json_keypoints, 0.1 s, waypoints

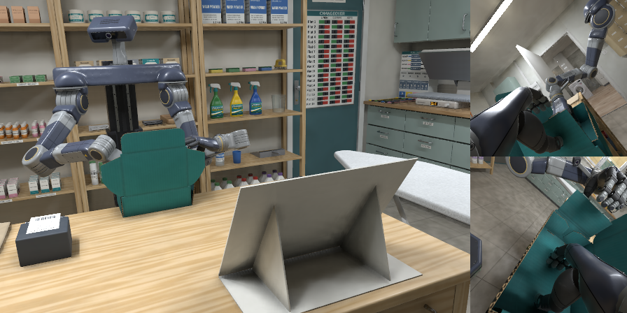R 481 -20 877, 0 1 -100, 0 100 1, 62, tips 16 7 124, 21 84 125, 5 84 125, -13 85 122, -27 87 109. L 468 131 1003, 6 -76 -65, -6 64 -76, 61, tips 16 -9 125, 21 -85 126, 4 -84 125, -12 -85 121, -27 -87 109. Base. Camera 1774 -190 1347, -90 36 -25, 38 92 -3
{"right": {"points": [480.5, -21.3, 996.8, 481.0, -60.8, 876.4, 481.3, 20.8, 877.2], "thumb": [15.5, 7.2, 123.7], "index": [21.3, 84.1, 125.4], "middle": [4.5, 83.5, 125.0], "ring": [-12.8, 85.0, 122.1], "little": [-27.2, 86.9, 109.1]}, "left": {"points": [460.5, 222.0, 1080.8, 465.7, 156.8, 972.3, 470.5, 104.6, 1034.2], "thumb": [15.6, -8.5, 124.9], "index": [20.7, -85.1, 125.7], "middle": [4.3, -84.1, 125.3], "ring": [-12.2, -85.0, 121.5], "little": [-27.3, -87.3, 109.2]}, "base": [0.0, 0.0, 0.000]}

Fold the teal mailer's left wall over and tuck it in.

{"right": {"points": [480.7, -21.7, 985.4, 480.8, -61.5, 865.5, 481.0, 18.0, 865.4], "thumb": [14.6, 9.7, 123.9], "index": [21.3, 85.3, 125.6], "middle": [4.1, 83.3, 125.2], "ring": [-12.7, 85.2, 122.1], "little": [-27.2, 86.7, 109.2]}, "left": {"points": [477.3, 185.1, 1079.1, 479.0, 122.0, 969.5, 480.3, 68.9, 1029.3], "thumb": [14.6, -5.5, 124.9], "index": [20.7, -82.1, 125.7], "middle": [4.3, -79.6, 125.3], "ring": [-12.2, -80.4, 121.5], "little": [-27.3, -82.9, 109.2]}, "base": [-0.1, 0.0, 0.000]}
